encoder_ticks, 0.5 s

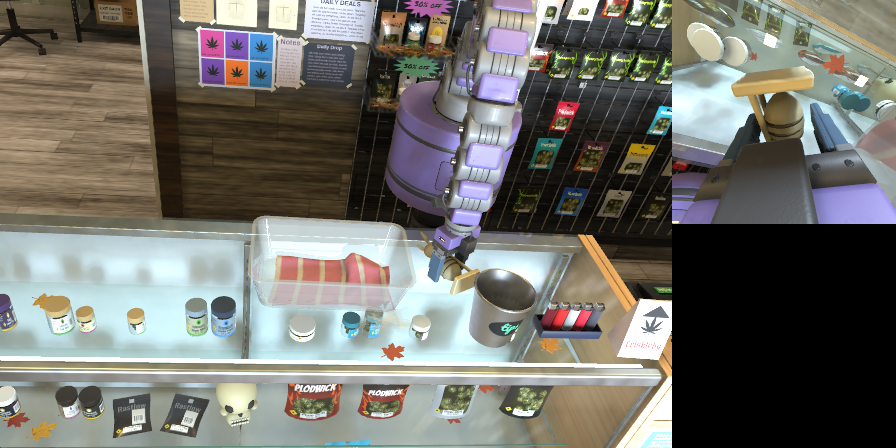R joints 13 17 1 29 -7 5 -40, 465 -110 20, 1 0 -100, 52 -85 0, 72. Torso joints 272. Base. Camera 1421 -545 884, -78 13 -61, 8 99 11
2201,2237,2065,2375,1968,2105,1589,72,272,0,0,2048

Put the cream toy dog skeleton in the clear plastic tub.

2201,2237,2065,2375,1968,2105,1589,63,272,0,0,2048
